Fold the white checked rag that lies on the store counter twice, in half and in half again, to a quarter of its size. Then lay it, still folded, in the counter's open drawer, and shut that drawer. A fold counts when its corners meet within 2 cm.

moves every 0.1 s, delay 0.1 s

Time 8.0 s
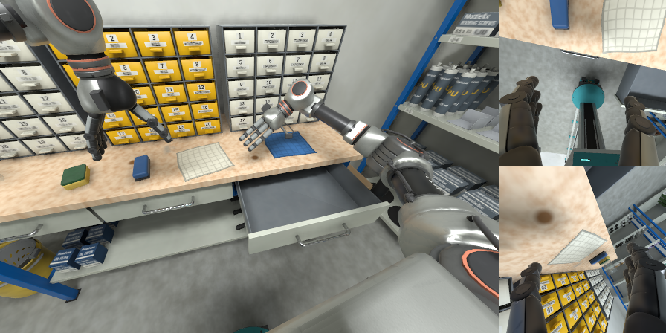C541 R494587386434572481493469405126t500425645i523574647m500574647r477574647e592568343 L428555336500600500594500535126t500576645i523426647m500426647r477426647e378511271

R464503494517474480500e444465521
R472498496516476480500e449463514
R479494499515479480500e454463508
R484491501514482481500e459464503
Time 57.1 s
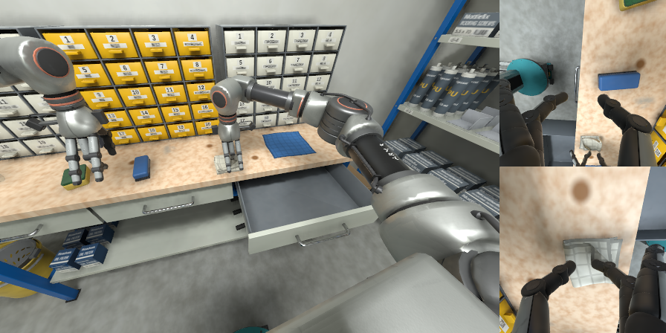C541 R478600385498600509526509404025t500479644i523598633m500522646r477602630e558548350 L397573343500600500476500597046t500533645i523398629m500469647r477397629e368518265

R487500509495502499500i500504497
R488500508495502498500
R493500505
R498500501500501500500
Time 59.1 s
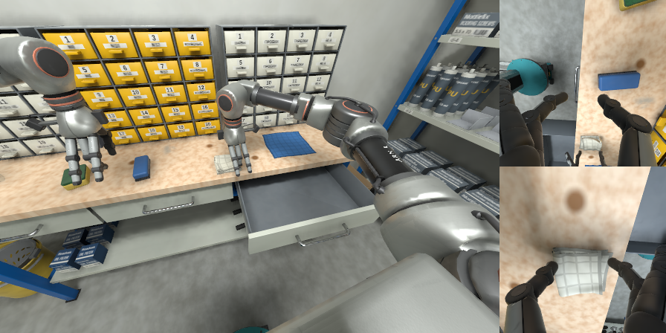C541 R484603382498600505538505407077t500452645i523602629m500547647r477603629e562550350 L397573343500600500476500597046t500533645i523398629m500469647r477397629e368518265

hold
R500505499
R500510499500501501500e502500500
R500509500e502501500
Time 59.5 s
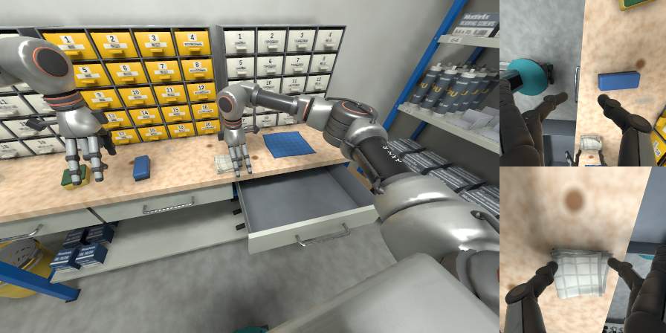C541 R484605381498600505537505407077t500452645i523602629m500547647r477603629e562551350 L397573344500600500476500597046t500533645i523398629m500469647r477397629e368518265

R500504500500500500500
R500502500
hold
hold
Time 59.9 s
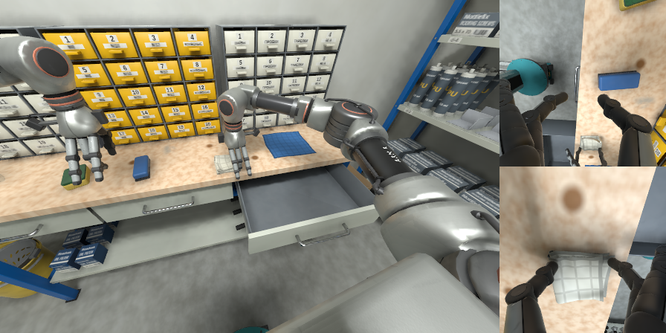C541 R484606382498600505537505407077t500451645i523602629m500547647r477603629e563551350 L397573344500600500476500597046t500533645i523398629m500469647r477397629e368518266

hold
Rt500511500
hold
Rt500511500
Rt500508500
hold
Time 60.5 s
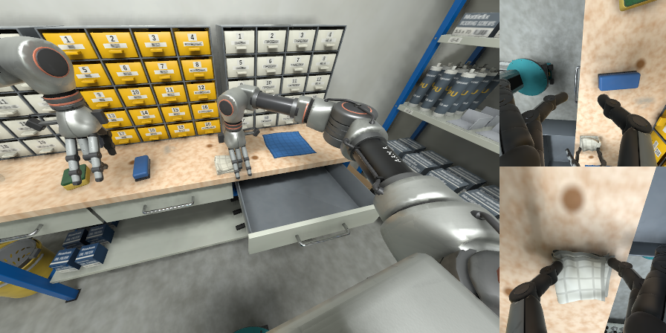C541 R484606381498600505537505407069t500460645i523602629m500547647r477603629e563551350 L397573344500600500476500597046t500533645i523398629m500469647r477397629e368518265

hold
hold
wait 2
Rt500488500m500497500
Rt500488499
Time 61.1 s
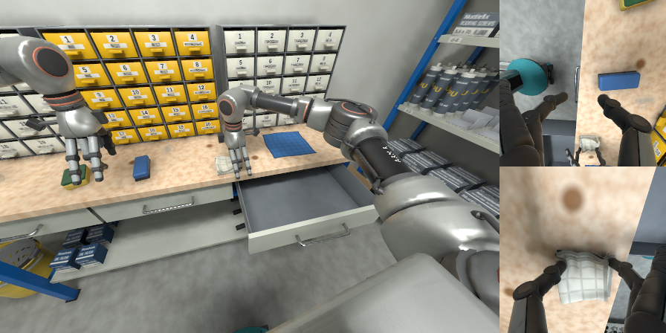C541 R484606381498600505537505407064t500465646i523602629m500547647r477603629e563551350 L397573344500600500476500597046t500533645i523398629m500469647r477397629e368518265

hold
hold
Rt500498500m500498500
hold
hold
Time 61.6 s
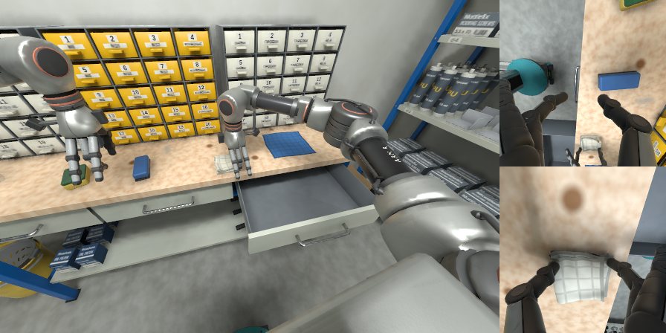C541 R484606381498600505537505407073t500453645i523602629m500544647r477603629e563551350 L397573344500600500476500597046t500533645i523398629m500469647r477397629e368518265

hold
R500499501497500499500
R500497502492500497500
R499496501491499496500m500501500
R499496500
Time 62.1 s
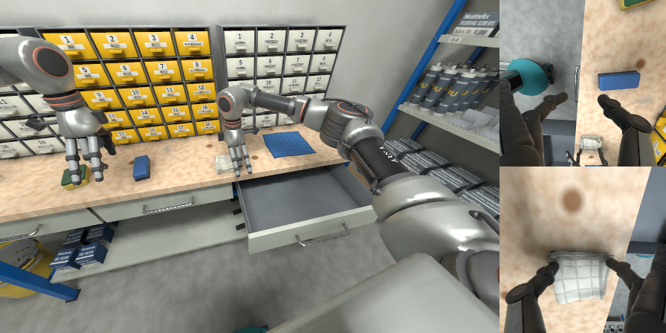C541 R484605382501600497537497407072t500453645i523602629m500544647r477603629e560551350 L397573343500600500476500597046t500533645i523398629m500469647r477397629e368518265

R500494499501500500500
R501490499504500502500
R500491499505500502500
R500495500
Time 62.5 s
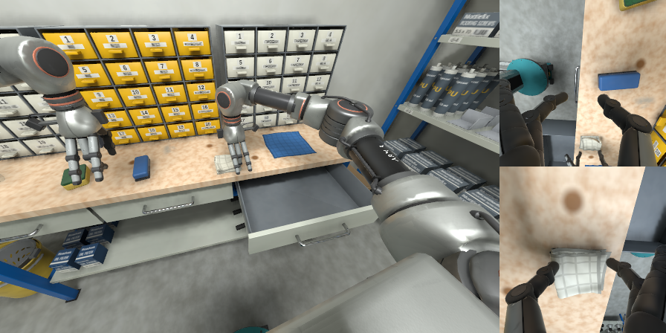C541 R484602382500600499538499407073t500453645i523602629m500544647r477603629e559550350 L397573344500600500476500597046t500533645i523398629m500469647r477397629e368518265

hold
hold
hold
R495500502500501500500t500505500m500494500
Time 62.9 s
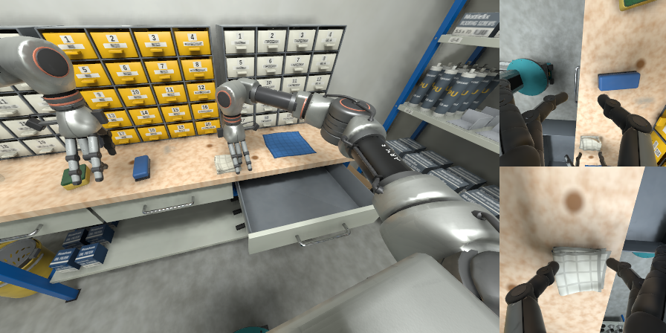C541 R484602382500600500538500407073t500453645i523602629m500544647r477603629e560549350 L397573343500600500476500597046t500533645i523398629m500469647r477397629e368518265

R491499505500502500500t500511500m500489500
R489498507500503500500t500512500m500488500
R489498507500503500500t500512500m500488500
R490499506500502500500t500512500m500488500
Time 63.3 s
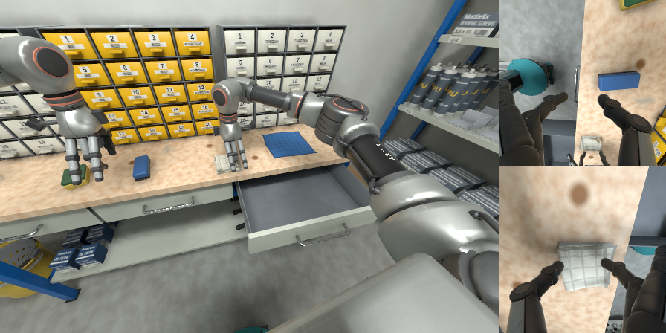C541 R480601384500600500534500406054t500462645i523602629m500534647r477603629e556549350 L397573343500600500476500597046t500533645i523398629m500469647r477397629e368518265

R490499506500502501500t500512500m500489500
R490498507501503501500t500503499m500496499r500499501
R490498506501503500500t500507498i500496503m500490497r500496504
R490498506500502500500t500504500i500500499m500498500r500500501
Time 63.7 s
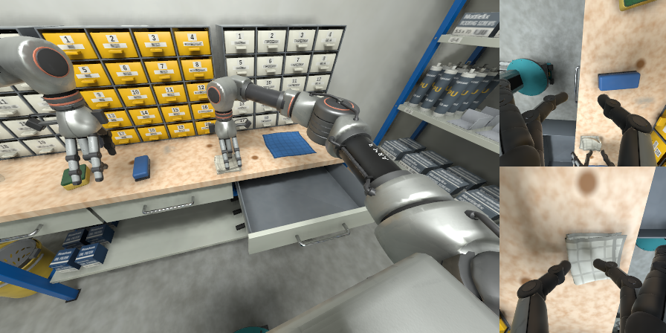C541 R475600387499600500531500405034t500472645i523602630m500524646r477602629e550549350 L397573343500600500476500597046t500533645i523398629m500469647r477397629e368518265

R490499506500502500500t500504500i500501500m500496500r500499500
R494499504t500500501i500503498m500502502r500501499
Rt500501500m500498500
Rm500502500r500504496
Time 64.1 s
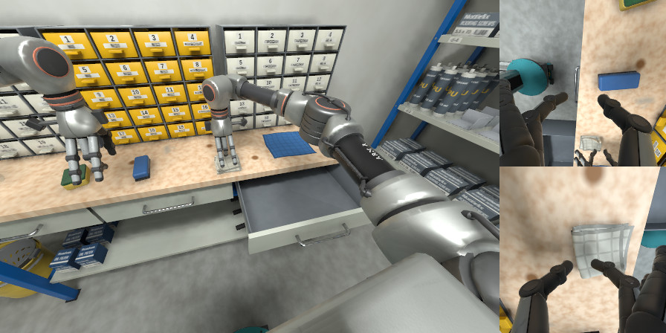C541 R472600389500600500528500404027t500476645i523603629m500521646r477599632e545548349 L397573343500600500476500597046t500533645i523398629m500469647r477397629e368518265

Rt500501500m500501500
R500502500
R499509501500496500500r500504496
R498515501500493500500r500504496
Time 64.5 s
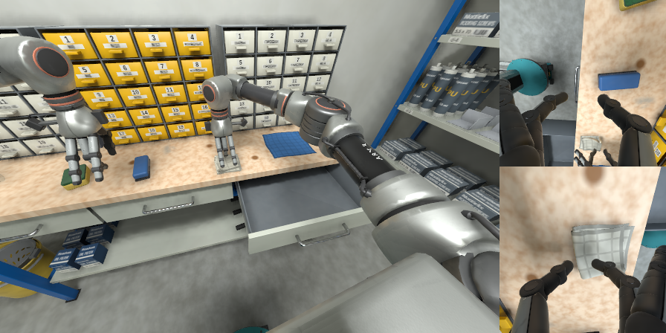C541 R472600389500600500529500404027t500476645i523603629m500521646r477600632e545548349 L397573344500600500476500597046t500533645i523398629m500469647r477397629e368518265

R499515501500495500500
R500512501
R500507500
hold
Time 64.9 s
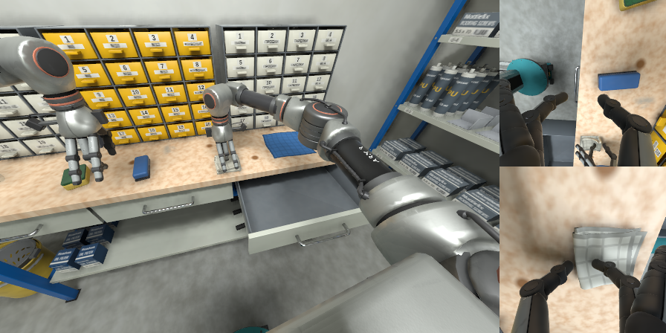C541 R472606389500600500535500406027t500476645i523603629m500521646r477600632e545551349 L397573343500600500476500597046t500533645i523398629m500469647r477397629e368518265

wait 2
R500501500m500501500
R500502500
R500502500
R500502500m500502501
hold
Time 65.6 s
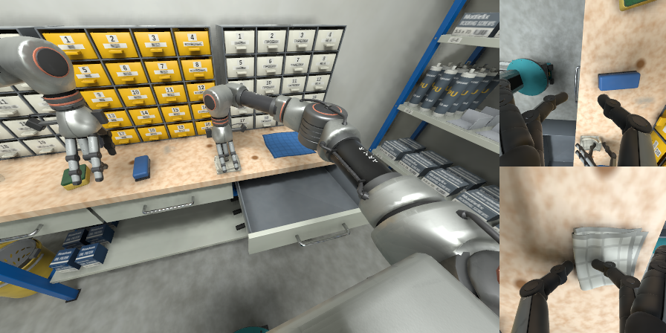C541 R472607389500600500535500406027t500476645i523603629m500521646r477600632e545552349 L397573344500600500476500597046t500533645i523398629m500469647r477397629e368518266

hold
R500502500t500505500m500497501r500503497
R500502499
R501502498m500496501
R501502498t500505500m500496500
R501503498t500505500m500496500
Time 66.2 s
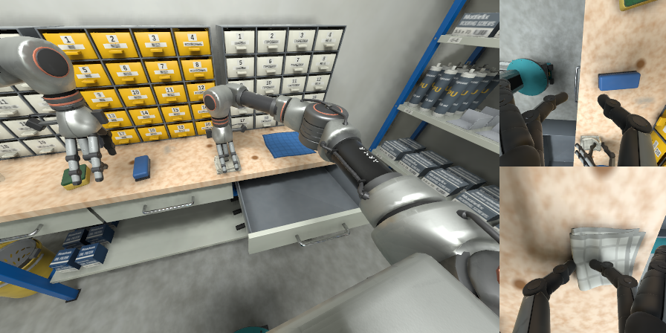C541 R472607388500600500535500406018t500481645i523603629m500517646r477599632e545552349 L397573344500600500476500597046t500533645i523398629m500469647r477397629e368518266

R501503498m500496500
Rt500505500m500497501
R501503498t500505500m500497501
R501503498m500498501
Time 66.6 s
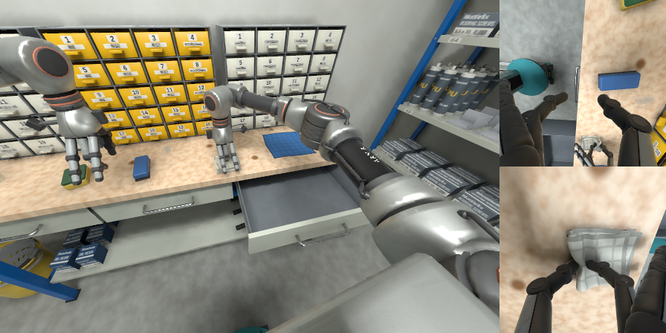C541 R472607387500600500535500406008t500486645i523603629m500512645r477599632e546552350 L397573344500600500476500597046t500533645i523398629m500469647r477397629e368518266

R501503498t500505500m500498501
Rt500505500m500498501
Rt500505500m500498502
R500504500t500506499m500497501
Rt500503499m500500501
